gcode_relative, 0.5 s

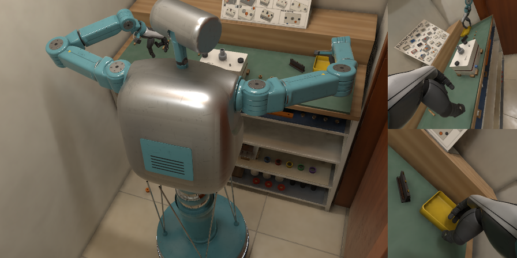R 639 -467 863, 0 0 -100, 100 -5 0, 30, tips 15 24 124, 21 69 125, 4 70 126. L 420 260 1003, -1 0 -100, -76 65 0, 28, tips 16 -17 125, 15 -76 126, 6 -43 74. Base. Camera -765 -413 1984, 60 29 -74, 32 -94 -10

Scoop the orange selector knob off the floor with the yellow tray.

T1 G91 G1 X0.4 Y-0.4 Z-10.4 A0.0 B0.0 C0.0 S23.1
T1 M100 (thumb) 1.2 6.1 -0.3
T1 M100 (index) 0.0 -5.1 -0.5
T1 M100 (middle) 0.9 -4.8 -0.6
T2 G91 G1 X0.0 Y0.0 Z0.0 A0.0 B0.0 C0.0 S28.1
